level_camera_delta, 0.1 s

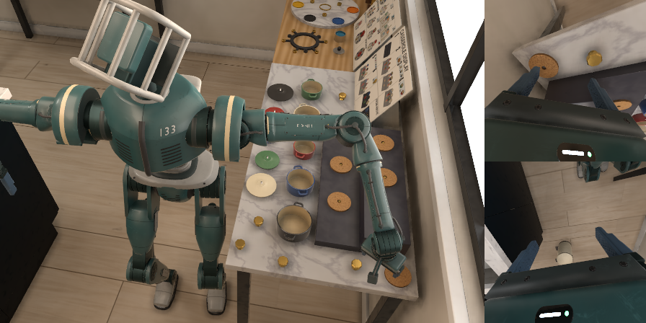R -641 866 669, 0 100 0, 100 0 -10, 110. L 416 1136 605, 21 95 23, -73 0 69, 94. Base. Camera 1216, 1 75 66, 100 -1 0

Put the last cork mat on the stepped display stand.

L514515499500504500500 B500500500
